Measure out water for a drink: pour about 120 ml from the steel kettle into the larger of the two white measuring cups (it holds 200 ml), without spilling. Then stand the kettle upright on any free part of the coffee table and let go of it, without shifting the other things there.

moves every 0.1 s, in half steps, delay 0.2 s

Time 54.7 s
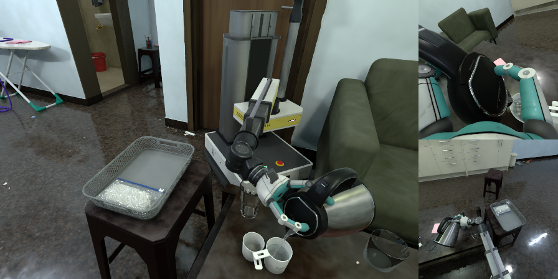C532 R559606333561517423448582477090t500433645i513513641m446550643e531596404

R509504506499500506500
R509504506498500508500
R509506506498500510500
R509506508498500510500
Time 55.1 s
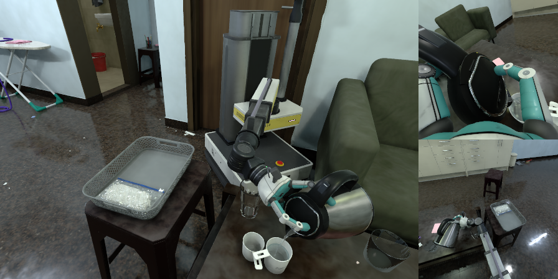C532 R560607334560519422442577474090t500433645i513513641m446550643e532596405

R509504506498500508500
R507502506501500504500
R504500503502500500500
hold
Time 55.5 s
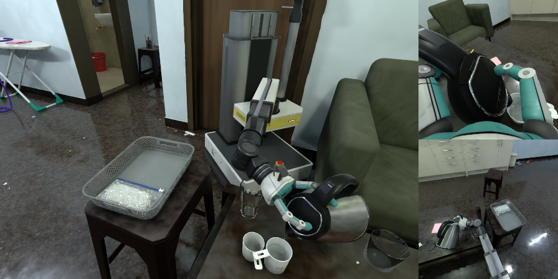C532 R562609335558521421434569470090t500433645i513513641m445550643e535596407

hold
hold
hold
hold
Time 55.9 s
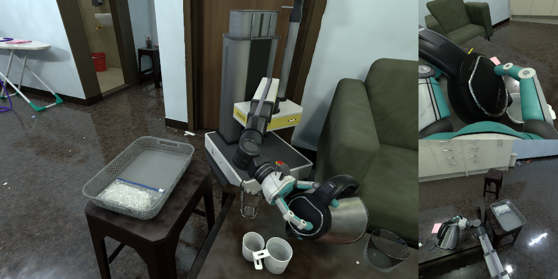C532 R562609335557522421432566469090t500433645i513513641m445550643e536595407

R500502502
hold
hold
R500498502507500493500
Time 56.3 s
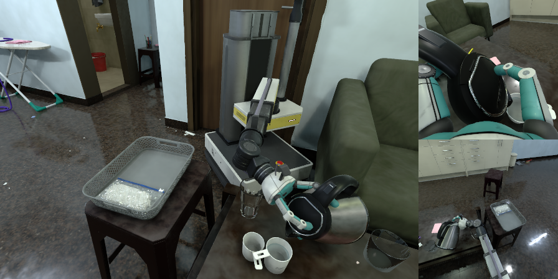C532 R562609335557522421432567469090t500433645i513513641m445550643e536595407

hold
hold
hold
hold
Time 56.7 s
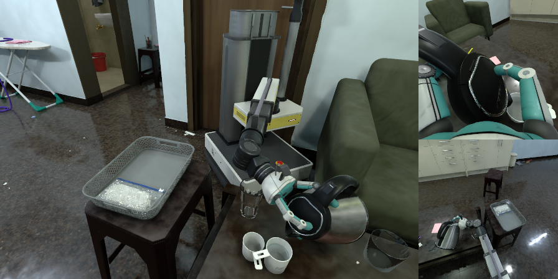C532 R562609335557523421432567470090t500433645i513513641m445550643e536595407

hold
hold
hold
hold
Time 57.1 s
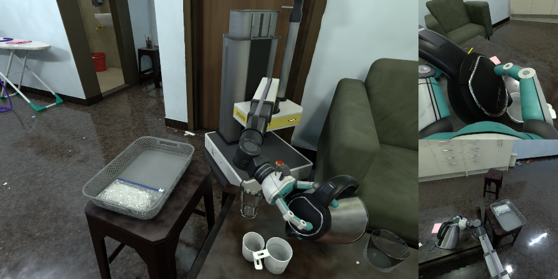C532 R562609335557523421432567470090t500433645i513513641m445550643e536595407

hold
hold
hold
R498498502
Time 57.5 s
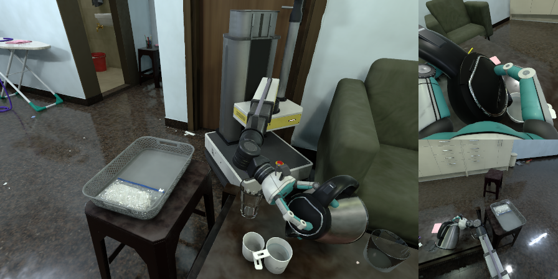C532 R562609335557523421432567470090t500433645i513513641m445550643e536595407

R498488502
R500472502e500478502
R502454502e502462502
R500446502e500454502
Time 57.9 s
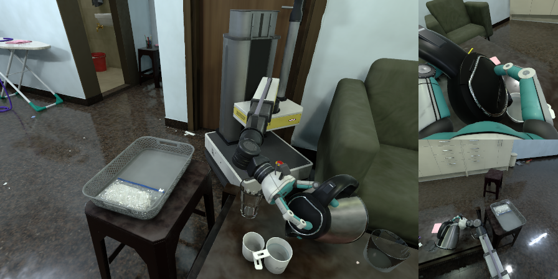C532 R562608335557522421432567470090t500433645i513513641m445550643e536595407

R500444502e500452502
R500452502e500456500
R500466500e500472500
Re500490500
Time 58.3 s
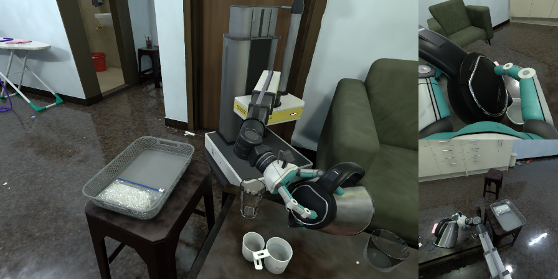C532 R562598335557522421432567469090t500433645i513513641m445550643e536585407

hold
hold
hold
hold
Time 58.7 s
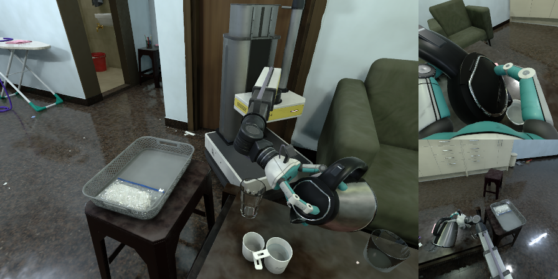C532 R562595335557522421432567470090t500433645i513513641m445550643e536581407

R505500505502500498500
R511502506497498505500
R521504508493498515500
R525504509490496520500
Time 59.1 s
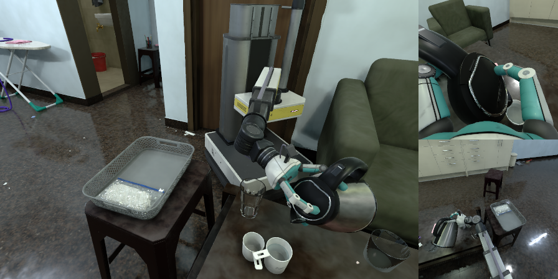C532 R563595335557523421430565469090t500433645i513513641m445550643e537581407

R529504510487496522500
R529504510487496524500
R529502510487496524500
R529502510487496524500
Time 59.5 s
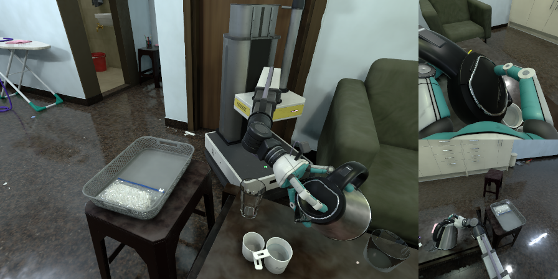C532 R568596336554524419421547461090t500433645i513513641m445550643e542581410

R529502508487496524500
R529502508487496524500
R527500509487496526500
R527498509487496526500e534506515
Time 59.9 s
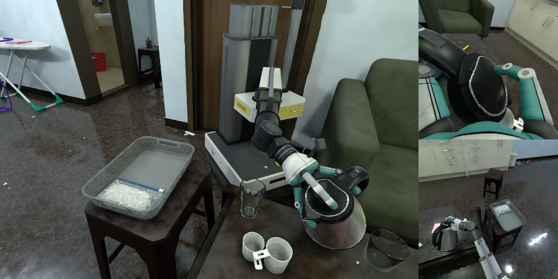C532 R574596338551525418414523454090t500433645i513512641m444549643e549581412

R527498509485496525500m546458495e534508515
R529498508485496525500e534510515
R531496508484496527500e534508515
R529496508484496527500e534506515
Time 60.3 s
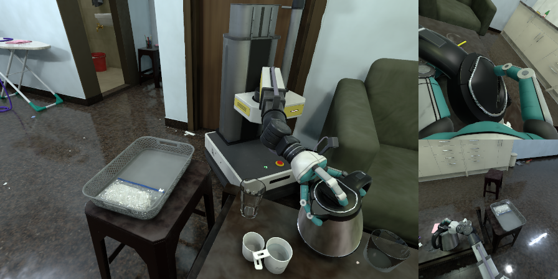C532 R579596339548524416413499450090t500433645i512512641m444549643e555581415

R531496508484496527500e534508515
R529494508484496527500i480484486m547460495e532508515
R525494509487496524500e526508511
R517496508491498516500e518508510
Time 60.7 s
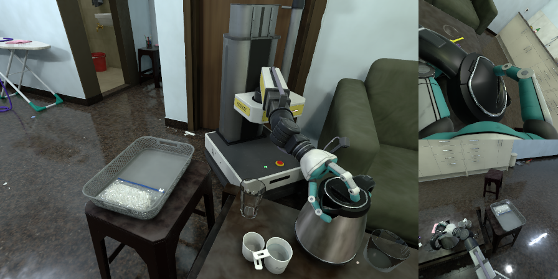C532 R586595340545522414417474450090t500432645i512511641m443548643e562581418

Re511508506
R504500503502500502500t500544496m548461494
Re502506500
R500502502502500502500e502510500
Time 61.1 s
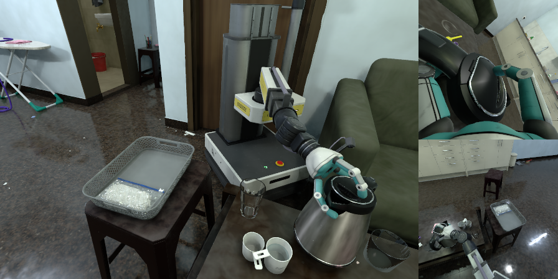C532 R589594341544521413421463451089t500432645i511511642m443548643e566581420

Rm549462494e500512500
hold
R500500500502500502500
hold
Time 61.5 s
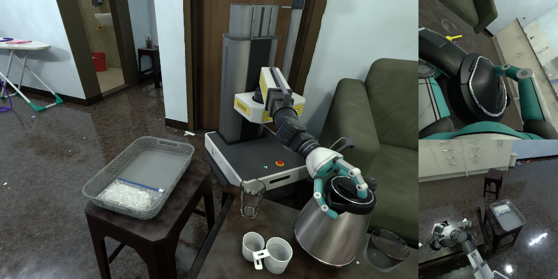C532 R589594341544521413421462452089t500432645i511511642m443548643e566581420

hold
R500506502i481484485m550463494e498512502
R500520502e500522502
R500538502e500534500
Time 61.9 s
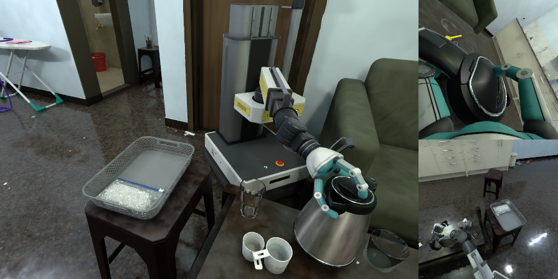C532 R589594341544521412421462452089t500432645i511511642m443548643e566581420

R500550502e500544500
R500552502e500548500
R500546502e500548502
R500530502e498538502
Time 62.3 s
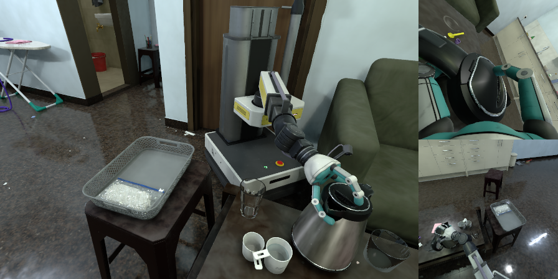C532 R589600341544521413421462452089t500433645i511511642m443548643e566586420

Re500518500
Ri478483484m544456495
hold
hold
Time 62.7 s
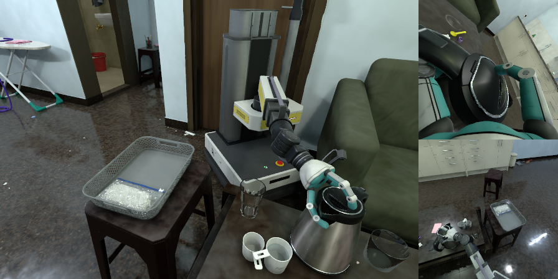C532 R587605342544521413420465451090t500435645i514513642m446552642e565593420

hold
R514510493494498509500t500521500i487491493m526477503
Rt500499500i499500500m500500501
Ri500499500
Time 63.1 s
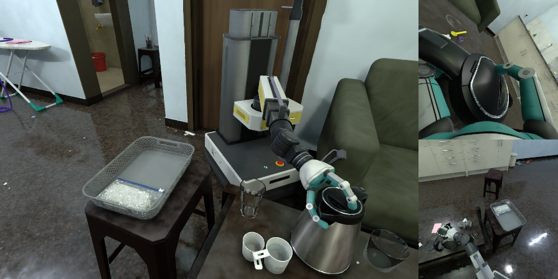C532 R587605342544521413420466451090t500435645i515513642m446552642e564593420

R510502492t500499500i498498499m499497501
R507496493t500502501m499497502
Rt500502501i495497498
Rt500499501i498498499m496495503
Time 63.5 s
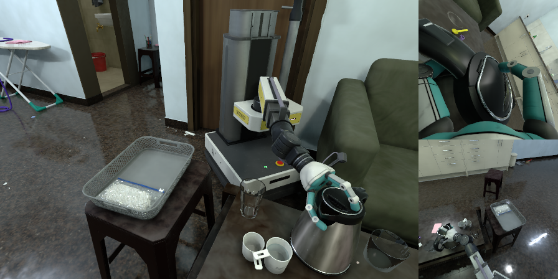C532 R588607342544522413422462451102t500430644i522517644m445558640e565594420

R507494493t500499501i509503501m493489505
Rt500497502i520507502m489484507
Rt500496503i530513502m488484507
Ri526513502m488485504
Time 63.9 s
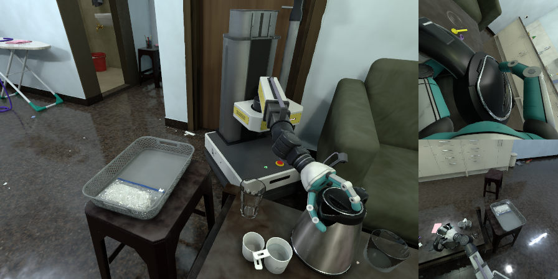C532 R588607341544522413422461451107t500427644i523517644m439558640e565594420

Rt500495502i522512501m486482501
R507496497t500498501i518511500m487482499
Rt500498499i518511499m486484496
Rt500495496i516509497m488489493
